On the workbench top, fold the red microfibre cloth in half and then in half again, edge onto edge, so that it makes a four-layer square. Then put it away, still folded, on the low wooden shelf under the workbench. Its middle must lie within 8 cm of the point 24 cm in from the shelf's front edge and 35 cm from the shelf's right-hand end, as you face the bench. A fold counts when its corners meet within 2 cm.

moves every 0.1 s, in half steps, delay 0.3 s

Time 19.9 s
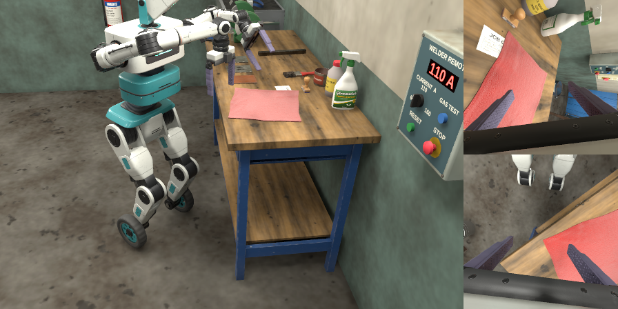C533 R491675652500600500561500579128e427613612 L541668712542561433545422457128e474642822

L442548509524478547500e551496466
L450538516528476540500
L455530521529476533500
L461522527531478526500
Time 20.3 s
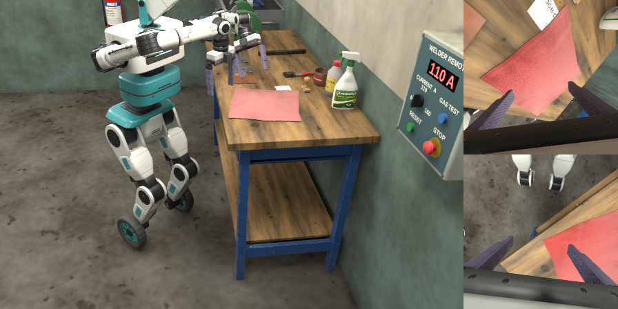C533 R491675652500600500561500579128e427613612 L529681710521581445578452460128e488644815

L469516531530478520500e531486469
Re500494500 L474510531529478516500e526478475
L478506529526480510500
L483500530526482508500
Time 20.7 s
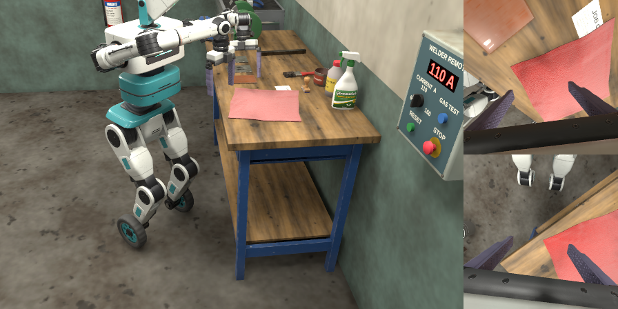C533 R491675652500600500561500579128e427613612 L518688715505595470594485470128e497642807

L487498526521486506500
L491498522517488505500
L494498519514490502500
L496498513510494501500e505486488
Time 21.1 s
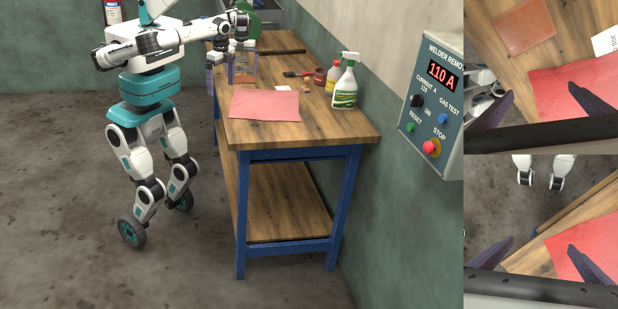C533 R491675652500600500561500579128e427613612 L514689722501599490598497483128e502639802

L499498507506496500500
L500498503503498500500
L499500501
hold
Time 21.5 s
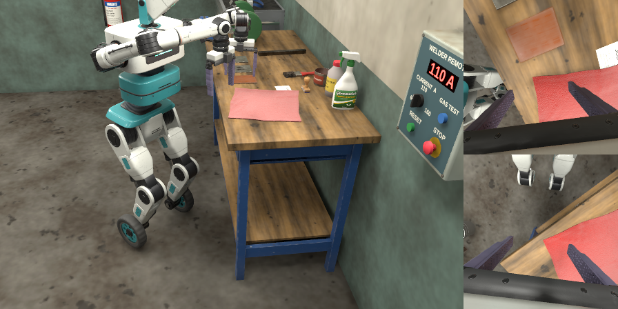C533 R491675652500600500561500579128e427613612 L513688725500600499599500489128e504637799

hold
R513520501494508495478 L500510500500500500478
R528540502487516488460 L500518500500500500460
R535552503482520484460 L500524500500500500460
R537554502481522482460 L500524500500500500460
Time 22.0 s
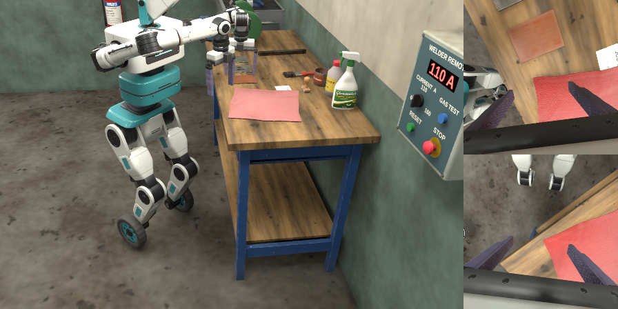C533 R491675652500600500561500579128e427613612 L512688726500600500599500490128e504636799

R537554502482522481460 L500524500500500500460
R538554503484522482460 L500524500500500500460
R535550503484520485472 L500522500500500500472
R528542502485516486500 L500520500
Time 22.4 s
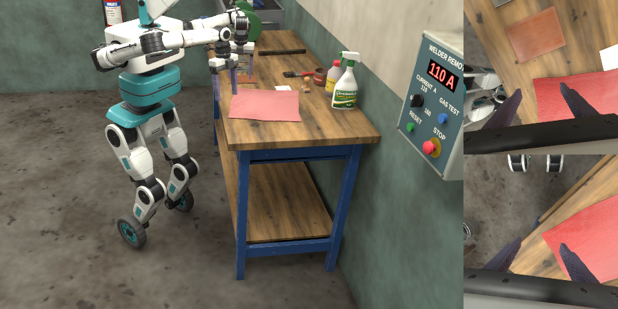C533 R497684652508599489571502571090e431614616 L512692726500600500599500490090e504637799

R516524501493510490500 L500512500
hold
hold
hold
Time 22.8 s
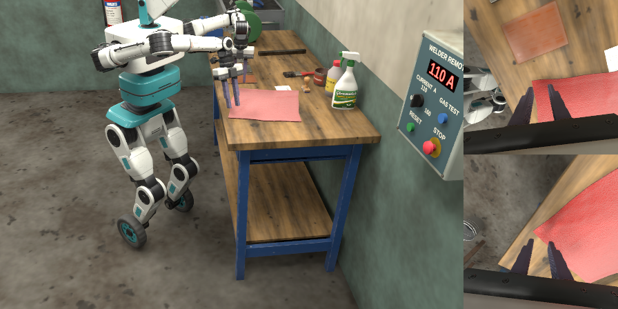C533 R506697653518595473582501557034e437617624 L513698726500600500599500490034e504638800

R503518500 L500518500
R503536500499498499500 L499536499499500499500
R500540500 L500540500
R500534500 L500534500
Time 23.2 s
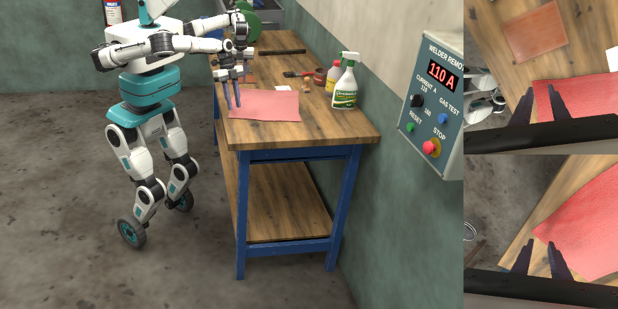C533 R506697653519594472583500556034e437617625 L512698726500600500599500490034e504638800

R500530500 L499528499
R501524499 L500522500
R500514500 L500514500
hold
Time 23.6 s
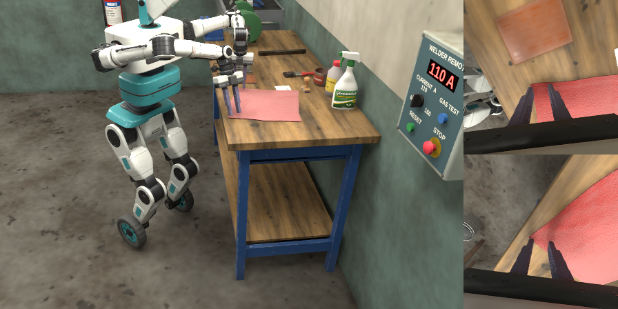C533 R506705653520594472582500557034e438621625 L512706726500600500599500490034e503640800

hold
R501512501500500503492 L503510500500500503493
R504512501500500503490 L506512500500500503490
R507512504501500501490 L508512500500500500490
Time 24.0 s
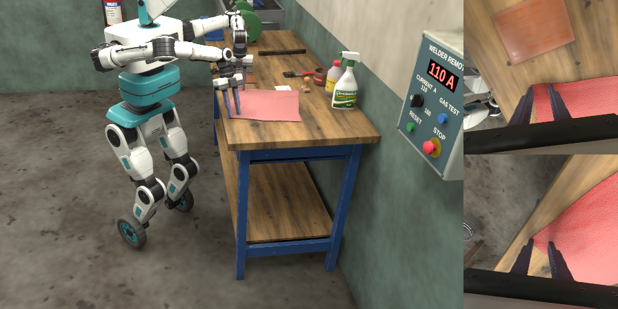C533 R507707653520594471583499557034e439622625 L512708726501600500599499490034e503640800

R509512505 L510512498500500500490
R509512505501500501490 L511512500
R509512505500500500490 L513512501
R509512505500498500490 L513512501
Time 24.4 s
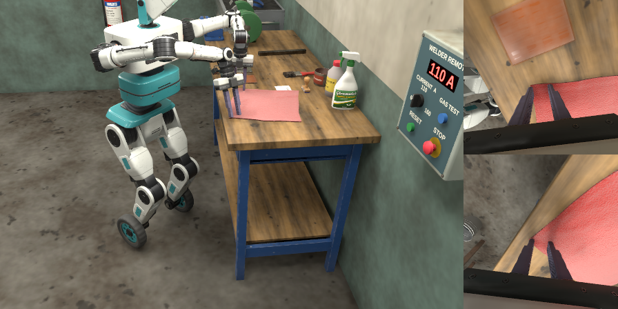C533 R507707653520594471583500556024e439623626 L513708725501600499599499489034e503641800

R509512505501498501493 L510512501501500501490
R507512504501500501494 L508512500501500501490
L504512501501500501493
L504512501500498500493
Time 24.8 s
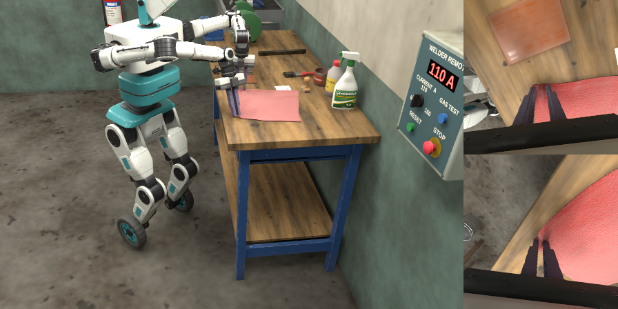C533 R509707654520594471582500557006e440623627 L515708725501600499599499490016e504641800

R503512503
hold
R503512503501500501490
hold
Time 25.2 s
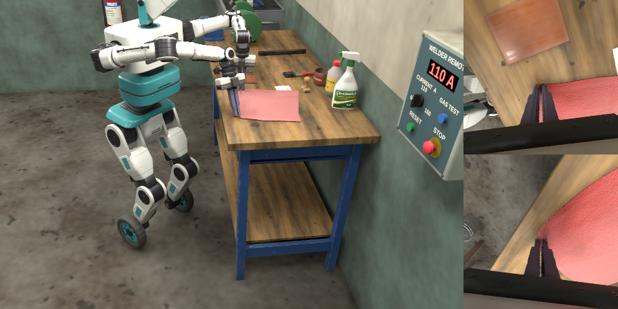C533 R509707654520594471583500556004e440623628 L515708725501600499600499490007e504640800

R501510499 L500510500
R498498485503498500500 L490496485500498503500
R495482468504500498500 L475482468500496503500
R491470459506502500500 L469470460501494501500
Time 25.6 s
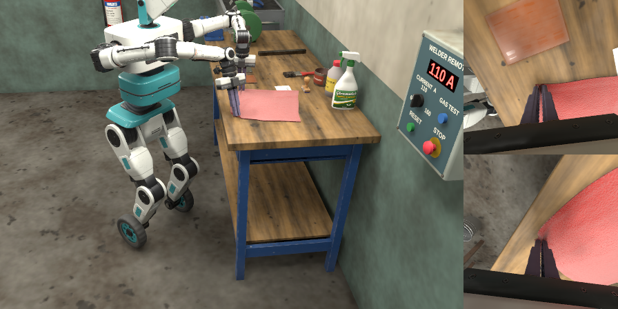C533 R509707654520594471583500556003e440623628 L515708725501600499600499490007e504640800

R489468465506500500500 L470466464e523472464
R494482480503500500500 L484480479500498500500e512480481
R500494494 L496494493500498500500
hold
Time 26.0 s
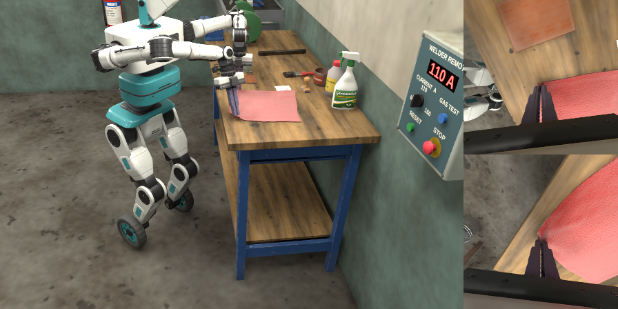C533 R507703648520595475583497556003e437621621 L510703718500600500600500493006e508638795

hold
hold
hold
hold
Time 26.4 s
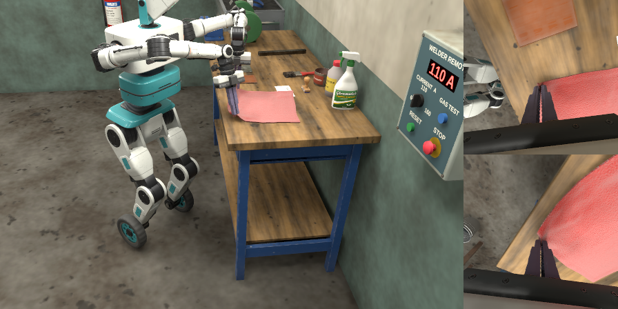C533 R507701646520595476583497556003e435620619 L509702717500600500600500494006e509636792

R495486485501500499500 L488486486500498500500
R490468469504500498500 L476468470500494500500
R486448457508502497500 L466448457500492500500
R486436451508502497500 L463434452499490499500
R487424455510502498500 L464422453500488500500
R490418461513502498500e458470469 L467416459500488503500
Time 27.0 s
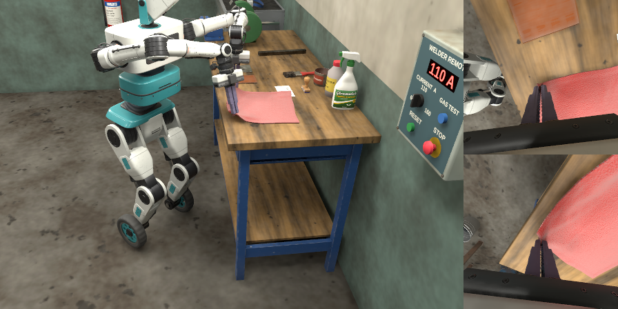C533 R506698643521595477583495556003e432618616 L506698714500600500600500496006e511634789

R490416464511502497500 L472414463500488503500
R490418466511502497500 L473418467500488500500e497444456
R493432472510500498500 L476432473500490500500
R496448477507500498500 L482448478500494503500
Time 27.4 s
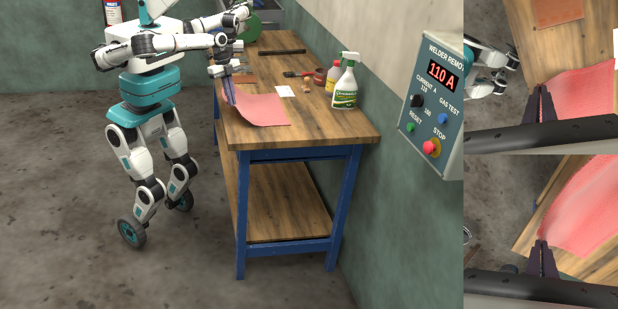C533 R503681633523596484583489554003e422612607 L498682704500600500600500505006e515624777

R498472490 L492472488500496503500
R500492497 L498492496500498500500
R500500500 L500500500
hold
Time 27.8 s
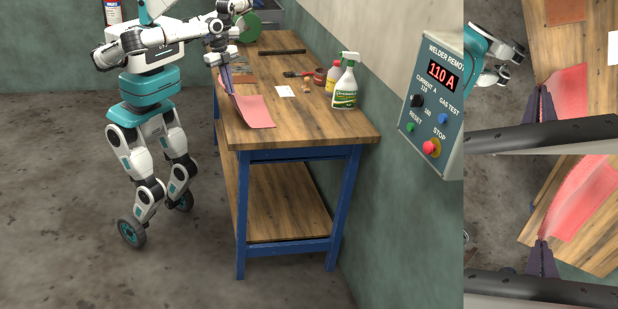C533 R502666627525596491583483553003e416608603 L493666697500600500599500512005e514614768

hold
hold
hold
hold
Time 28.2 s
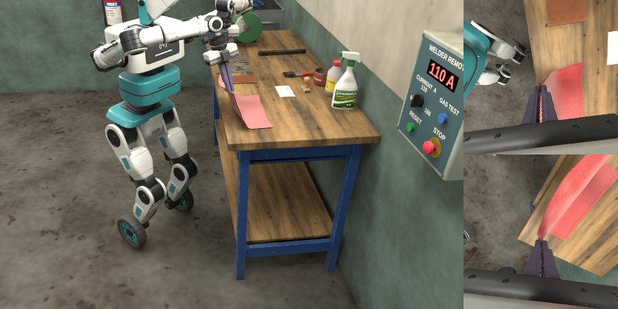C533 R501665627525596491583483553003e415608603 L493665697500600500599500513005e514614768

hold
hold
hold
hold
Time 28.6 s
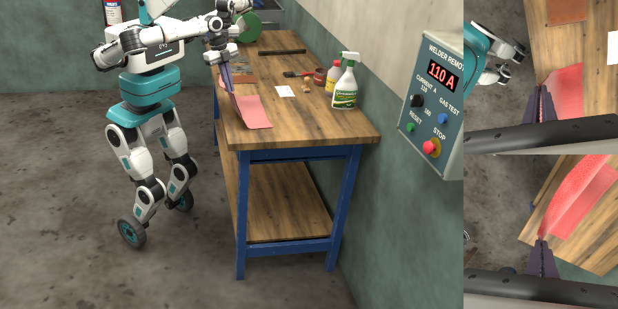C533 R501665627526596491583483553003e415608603 L493665697500600500599500513005e514614768

R519518506508510497500 L521518506
R540536513515520495500 L543536513500498500500
R554548515518526495500 L557548518
R559554519520528494500 L563556518500498500500
R563564518519526491500 L566564517
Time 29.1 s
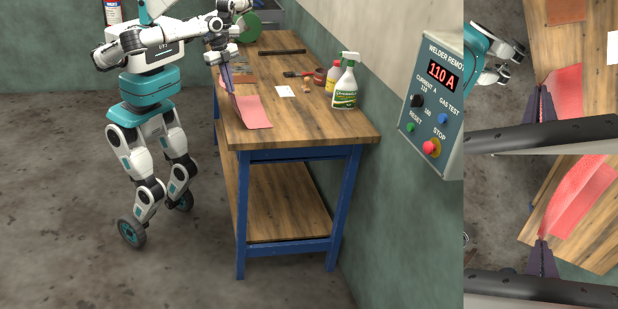C533 R503666627526596493585481550003e416609603 L495666697500600500599500513005e514615769

R566572515517522488500 L567570516
R566576515514520488500 L567574516e499532521
R563574515512518490500 L561574513e498524520
R548564510508512491500 L548564510e500524511
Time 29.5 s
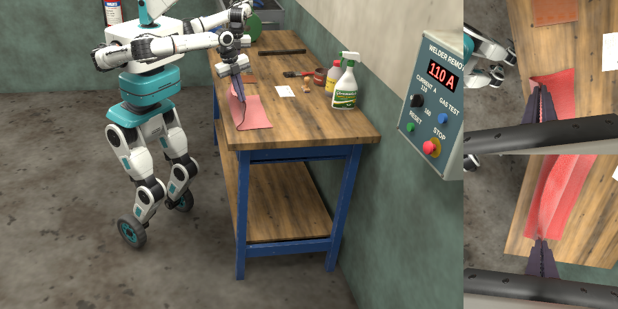C533 R515678631529596501591472529003e425617606 L508679701499600500599501514005e515624775

R533554506503506494500 L533552506
R524546503501502496500 L523544502
R519540504 L519540504
R511524500 L511524502
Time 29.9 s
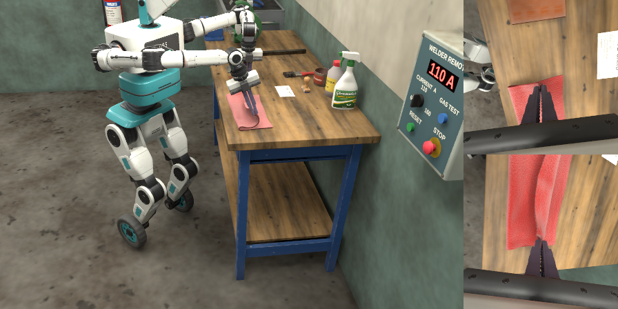C533 R528694634536593506592464514003e432628610 L521695704499600500599501514005e515630779

hold
R500498500 L499500499
hold
hold
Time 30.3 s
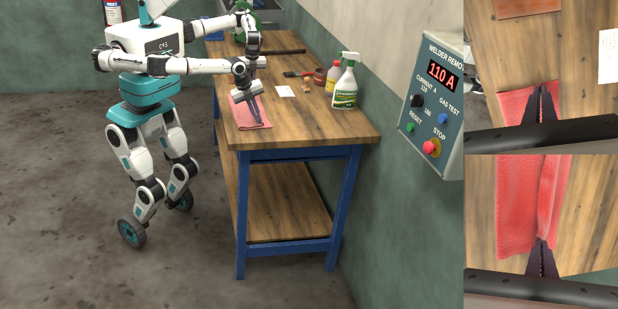C533 R533703634537593506592462513003e434634612 L525703705499600500599501514006e516634779

hold
R500500500500500500519 L500498500500500500517
hold
R500500500 L500500500
hold
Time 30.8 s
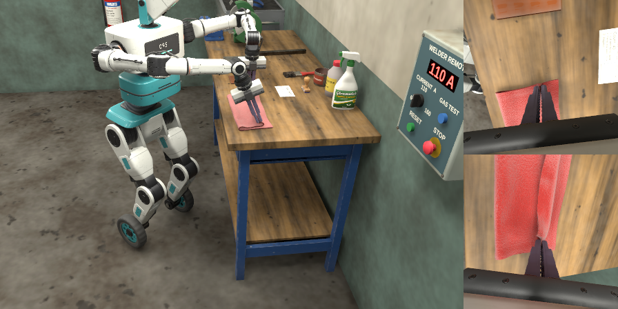C533 R533703634538592506591462513003e434634612 L525703704500600500599500514005e516634779

hold
hold
R504500501500500500510 L504502501500500500510
R511500502 L514508502
